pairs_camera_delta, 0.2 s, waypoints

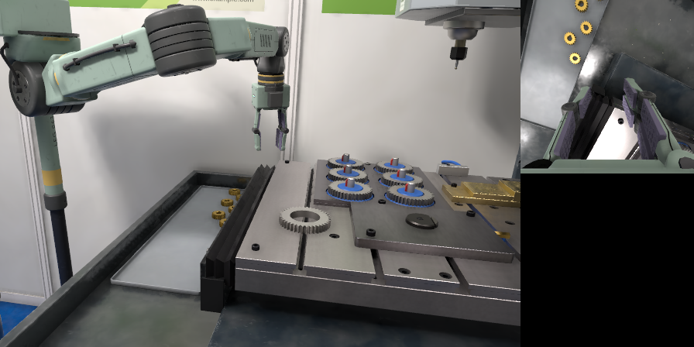R 23 -80 1021, -2 93 37, 96 -9 26, 48. Base. Camera 1111, 4 -95 -29

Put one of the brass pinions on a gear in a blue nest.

position x=-25 y=+4 z=+49 rotation rx=+1.6 ry=+2.8 rz=+1.3 | base forward=+0 left=+0 turn_left=+0.0
